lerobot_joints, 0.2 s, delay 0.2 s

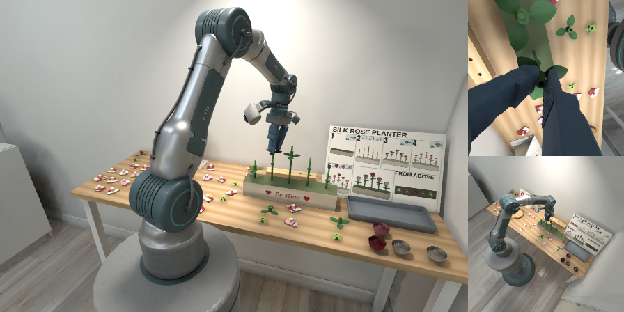R joints 21 28 93 3 69 -78, 529 -177 216, -15 10 -98, -82 54 18, 12. Torso joints 156. Base. Camera -380 -281 600, 87 25 -41, 27 -96 -2
{"j1.pos": 20.6, "j2.pos": 28.3, "j3.pos": 92.6, "j4.pos": 2.5, "j5.pos": 69.0, "j6.pos": -78.2, "grip.pos": 13, "t1.pos": 155.9, "forward.pos": 0.0, "left.pos": 0.0, "turn_left.pos": 0.0}

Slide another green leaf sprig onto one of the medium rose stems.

{"j1.pos": 20.6, "j2.pos": 28.9, "j3.pos": 93.4, "j4.pos": 2.4, "j5.pos": 67.5, "j6.pos": -78.3, "grip.pos": 0, "t1.pos": 155.8, "forward.pos": 0.1, "left.pos": -0.1, "turn_left.pos": 0.0}
